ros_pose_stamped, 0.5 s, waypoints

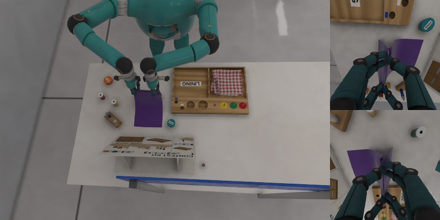R 544 -123 139, 0 0 -100, -100 0 0, 0, tips 0 -6 147, 12 7 147, -12 7 147. L 545 -19 139, 0 0 -100, 100 0 0, 0, tips 0 9 146, 12 -5 147, -12 -5 147. Base. Camera 1066 159 1216, -35 -10 -93, -5 99 -9
right_pose: {position: {x: 0.5436, y: -0.1232, z: 0.1393}, orientation: {x: -0.707, y: 0.708, z: 0.002, w: 0.001}}
right_gripper: {position: 0.0000}
right_thumb: {thumb_x: 0.0000, thumb_y: -0.0060, thumb_z: 0.1465}
right_index: {index_x: 0.0115, index_y: 0.0069, index_z: 0.1474}
right_middle: {middle_x: -0.0115, middle_y: 0.0066, middle_z: 0.1470}
left_pose: {position: {x: 0.5455, y: -0.0191, z: 0.1390}, orientation: {x: -0.709, y: -0.706, z: 0.001, w: 0.001}}
left_gripper: {position: 0.0000}
left_thumb: {thumb_x: 0.0000, thumb_y: 0.0088, thumb_z: 0.1457}
left_index: {index_x: 0.0115, index_y: -0.0045, index_z: 0.1472}
left_middle: {middle_x: -0.0115, middle_y: -0.0048, middle_z: 0.1469}
base: {forward: 0.0000, left: 0.0000, turn_left: 0.000}

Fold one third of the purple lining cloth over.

right_pose: {position: {x: 0.5676, y: -0.1245, z: 0.1504}, orientation: {x: -0.706, y: 0.708, z: 0.001, w: 0.000}}
right_thumb: {thumb_x: 0.0000, thumb_y: 0.0048, thumb_z: 0.1418}
right_index: {index_x: 0.0115, index_y: -0.0016, index_z: 0.1436}
right_middle: {middle_x: -0.0115, middle_y: -0.0009, middle_z: 0.1436}
left_pose: {position: {x: 0.5685, y: -0.0173, z: 0.1521}, orientation: {x: -0.706, y: -0.709, z: 0.001, w: 0.000}}
left_thumb: {thumb_x: 0.0000, thumb_y: 0.0000, thumb_z: 0.1421}
left_index: {index_x: 0.0115, index_y: 0.0027, index_z: 0.1443}
left_middle: {middle_x: -0.0115, middle_y: 0.0018, middle_z: 0.1443}
base: {forward: 0.0000, left: 0.0001, turn_left: 0.000}
